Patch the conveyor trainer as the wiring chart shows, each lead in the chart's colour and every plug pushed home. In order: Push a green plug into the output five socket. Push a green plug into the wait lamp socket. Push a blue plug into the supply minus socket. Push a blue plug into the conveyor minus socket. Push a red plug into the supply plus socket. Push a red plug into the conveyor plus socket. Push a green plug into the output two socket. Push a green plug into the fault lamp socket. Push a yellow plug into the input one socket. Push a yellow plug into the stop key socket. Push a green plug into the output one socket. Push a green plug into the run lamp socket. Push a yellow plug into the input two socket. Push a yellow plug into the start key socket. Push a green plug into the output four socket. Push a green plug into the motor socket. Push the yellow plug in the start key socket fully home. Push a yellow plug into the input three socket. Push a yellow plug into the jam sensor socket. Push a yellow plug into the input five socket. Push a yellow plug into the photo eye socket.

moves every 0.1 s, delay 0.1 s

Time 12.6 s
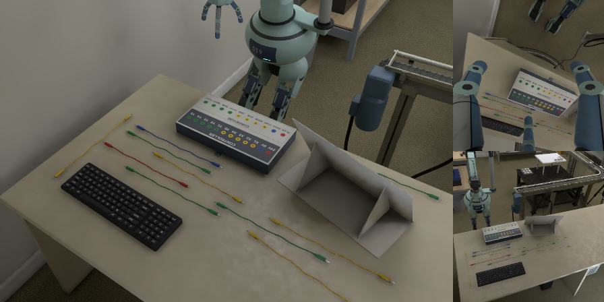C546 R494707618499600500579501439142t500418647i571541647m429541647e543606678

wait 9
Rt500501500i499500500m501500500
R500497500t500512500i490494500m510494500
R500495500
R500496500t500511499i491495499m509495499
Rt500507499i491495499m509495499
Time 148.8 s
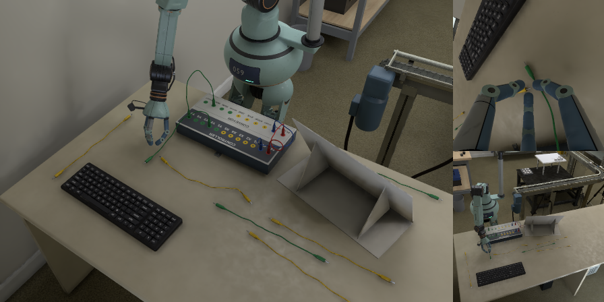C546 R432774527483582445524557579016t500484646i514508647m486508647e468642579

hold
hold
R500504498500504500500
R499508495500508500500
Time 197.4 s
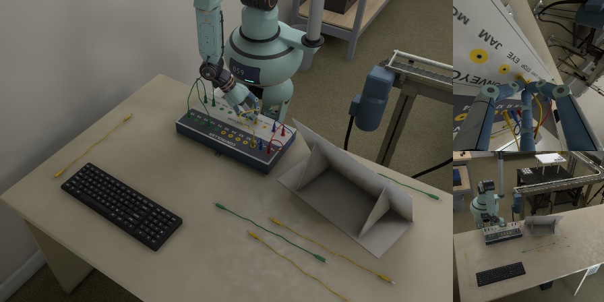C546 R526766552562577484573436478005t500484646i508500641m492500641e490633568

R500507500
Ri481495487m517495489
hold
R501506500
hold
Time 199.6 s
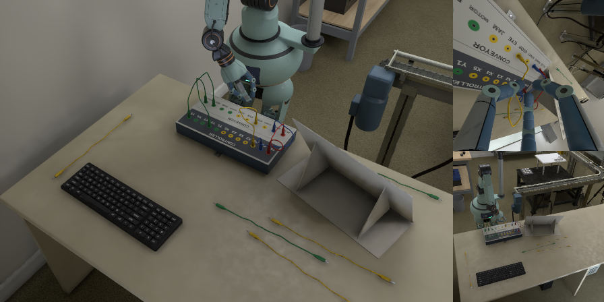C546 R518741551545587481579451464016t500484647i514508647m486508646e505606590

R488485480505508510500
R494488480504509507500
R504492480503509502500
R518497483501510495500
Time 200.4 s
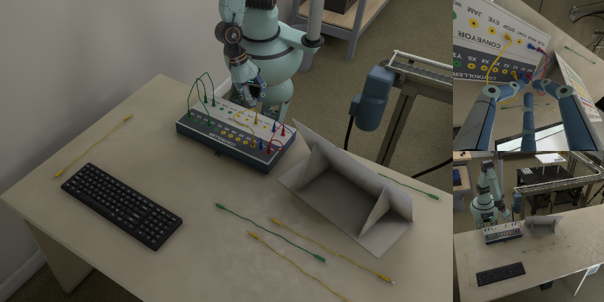C546 R526735536537590478564458436016t500484647i514508647m486508646e515604590

R533507494499517488500
R531507495499516490500
R530506495499516492500
R522505496500512495500
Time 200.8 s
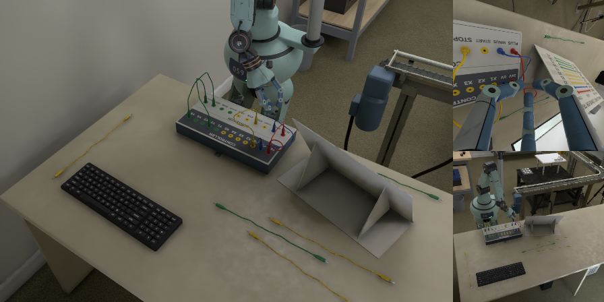C546 R542738532545582466536448423016t500484647i514508647m486508646e519606584

R510503499500506497500
hold
hold
R500500500
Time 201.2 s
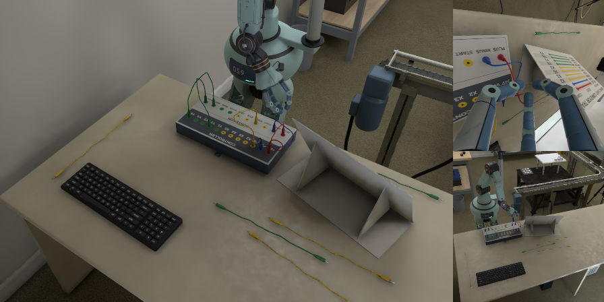C546 R547739532545581462528447420016t500484647i514508647m486508646e520607583

R507501499499502500500
R519503496499507498500
R527505495499511498500
R528506495499512499500
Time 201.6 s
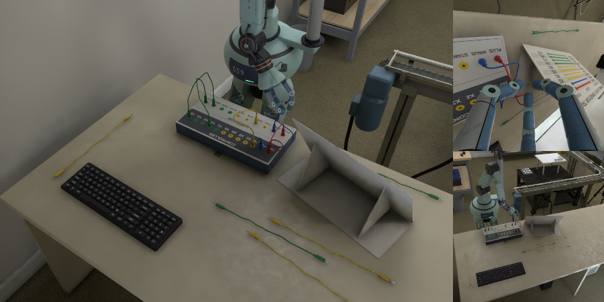C546 R550740531544580459523446419016t500484647i514508647m486508646e522607582

R527506495499512499500
R527505495499511500500
R526504495502509504500
R526504494507506510500
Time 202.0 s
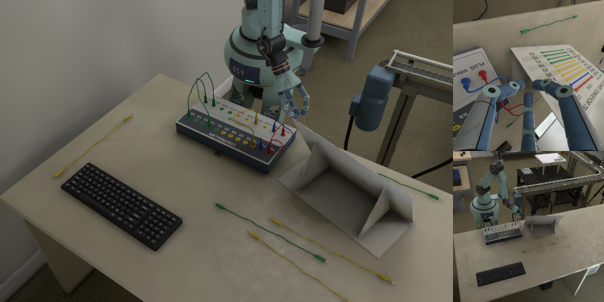C546 R562742528538579451508444417016t500484647i514508647m486508646e532609579

R527503494511498515500
R527503494512489517500
R526503493513484517500
R525504493514482517500
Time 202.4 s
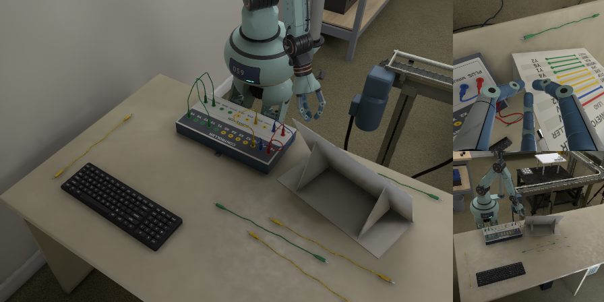C546 R573744526522590463520459411016t500484647i514508647m486508646e544609580

R525506493514482518500
R525508493515482518500
R525510492516483518500
R526512492516484517500
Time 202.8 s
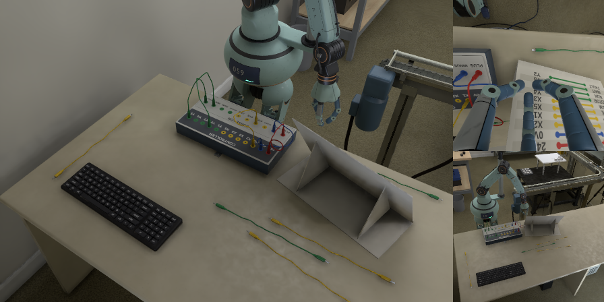C546 R583747523503599487551487415016t500484647i514508647m486508646e555615575

R526515493517485517500
R526518493518485517500
R525522493518487516500
R523525493517489515500
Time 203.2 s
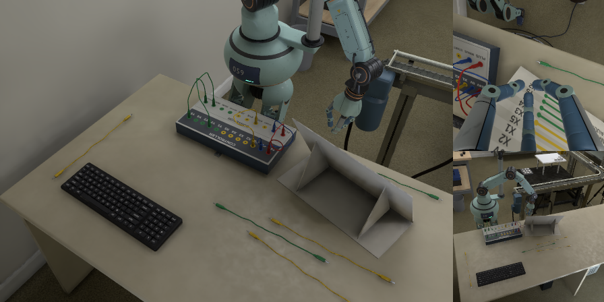C546 R595754520474596513570528434016t500484647i514508647m486508646e575641563

R520528494515491513500
R518530495513493511500
R515529496510495508500
R513527497506497504500
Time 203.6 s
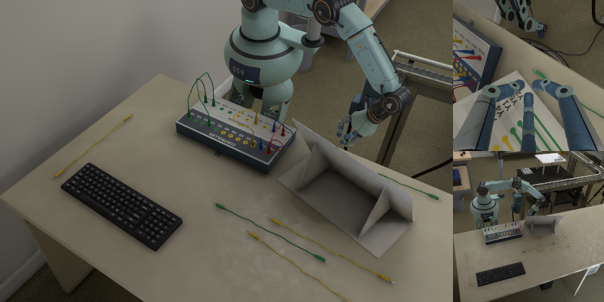C546 R603764518457586528569551450016t500484647i514508647m486508646e584665558

R510523498503498502500
R508517498
R505511498
hold
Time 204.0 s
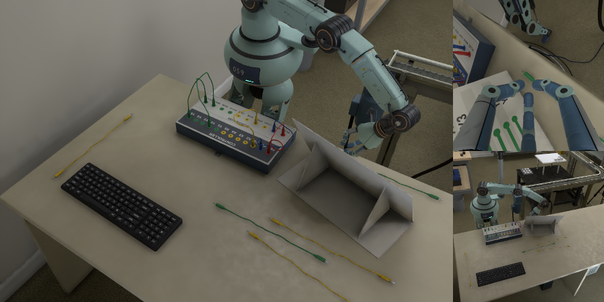C546 R608774517452582532569558456016t500484647i514508647m486508646e588688559

hold
R500500500
hold
R499502500
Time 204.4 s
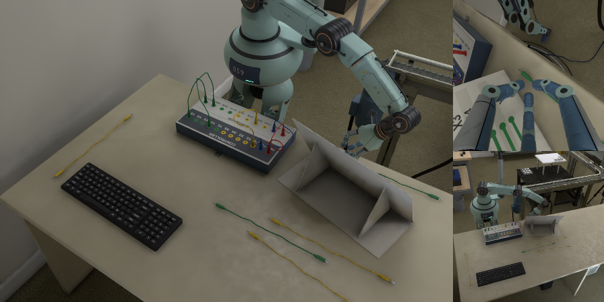C546 R608774517452582531569557455016t500484647i514508647m486508646e588688559

R496506500
R493510501
R491514502500501500500
R490515503
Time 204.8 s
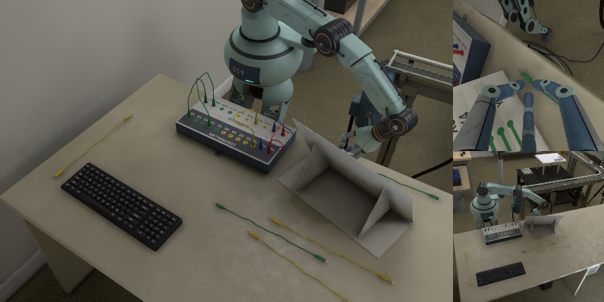C546 R605778517452582532568558455016t500484647i514508647m486508646e587689558

R491513504
R493510504
R497510502
R499511500
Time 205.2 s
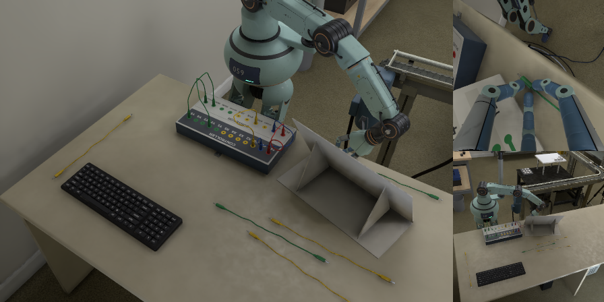C546 R603784519452582532568557455016t500484647i514508647m486508646e587689557

R500511500
R500512500
R499513501i500504502m499504502
R498513502i502506502m498506503
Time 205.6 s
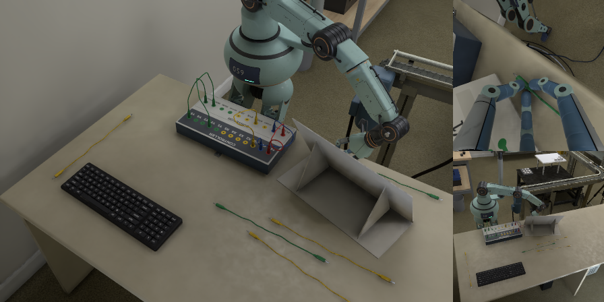C546 R603786518452582532568557455013t500483647i513502644m487502644e587692558

Rt500501499i502507503m497507504
Rt500502499i503508504m496509505
Ri504509504
Rt500503499i504511504m495511505
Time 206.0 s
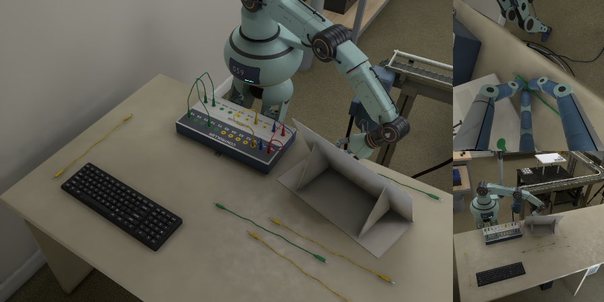C546 R603786518452582532568558455013t500482647i513501644m488501644e587694558

Ri505512505m494512506
Ri480495488m519495488
hold
hold
Rm515496490
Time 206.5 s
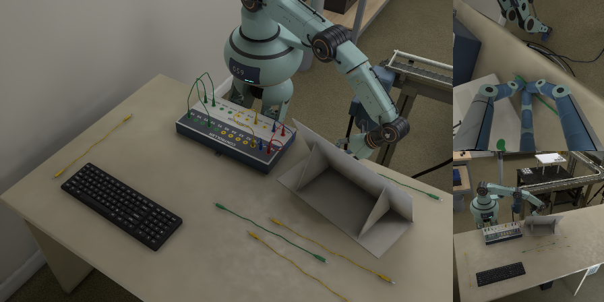C546 R603786518452581532568558455006t500481646i508500641m494499641e587694558

Rm516496489
hold
hold
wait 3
R497501502499499498500
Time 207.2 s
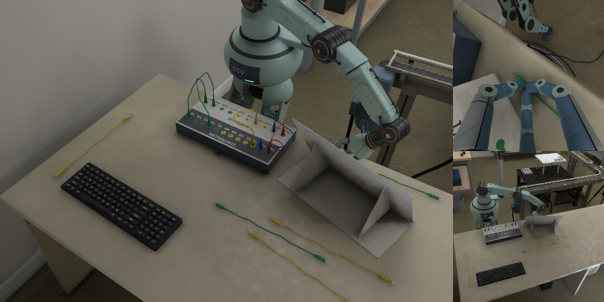C546 R603786518451581532568558455006t500481646i508499641m494499641e587695558

R498491502498496496500
R500482499495490492500
R503477497494484488500
R507480494494480485500
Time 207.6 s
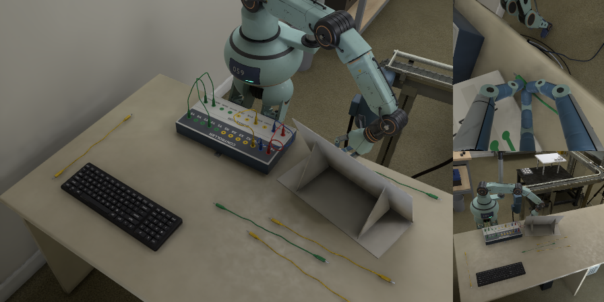C546 R603780517456588520579548463006t500482647i508499641m494499641e586674558

R510486491495479484500
R512490488496477484500
R512494487497477485500
R511496487499476486500
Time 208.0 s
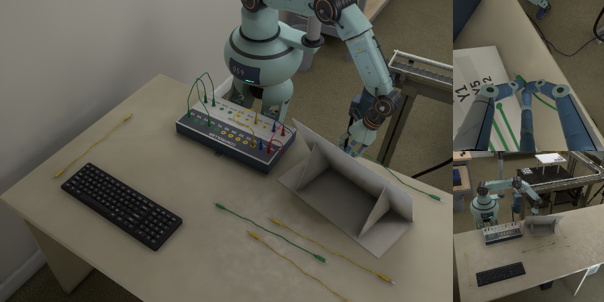C546 R608776513471596504595529487006t500482647i508499641m494499641e584660560

R512497486500475487500
R513498486501474490500
R513498486501473492500
R513499486501472495500
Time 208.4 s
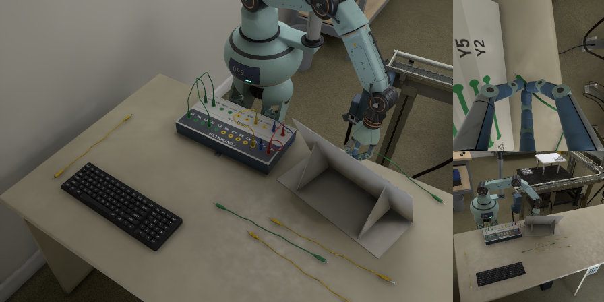C546 R614775506489599497595511530006t500482647i508499641m494499641e581656559

R514499487501472498500
R515498487499472502500
R515498487496472504500
R514499488494474506500
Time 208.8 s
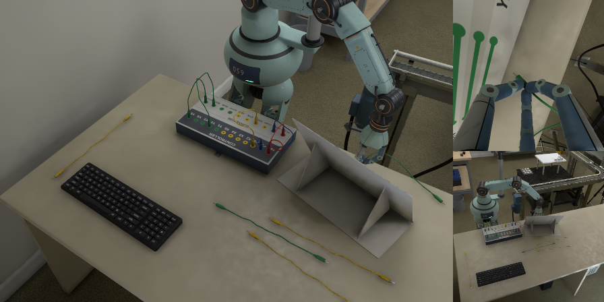C546 R620774500490599491574513566006t500482647i508499641m494499641e583660559

R515498487492474507500
R515499488489475507500
R515499489487476507500
R515500488485476506500
